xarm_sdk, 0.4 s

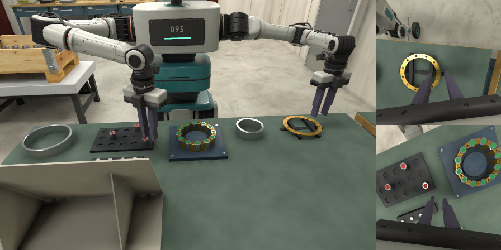R 428 -96 947, 0 0 -100, 47 88 0, 24. L 278 546 925, 0 -1 -100, -26 97 -1, 37. Base. Camera 1078 24 1405, -84 1 -55, 2 100 -2
right.set_servo_cartesian([428.0, -96.0, 947.2, -180.0, -0.2, 151.8])
right.set_gripper_position(158)
left.set_servo_cartesian([278.3, 545.7, 925.3, -179.7, 0.0, -164.9])
left.set_gripper_position(246)
base.move(0.0, 0.0, 0.0)

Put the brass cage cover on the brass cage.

right.set_servo_cartesian([472.1, -142.1, 939.6, -179.9, -0.2, 151.8])
right.set_gripper_position(178)
left.set_servo_cartesian([289.3, 545.3, 911.2, -180.2, 0.1, -175.3])
left.set_gripper_position(152)
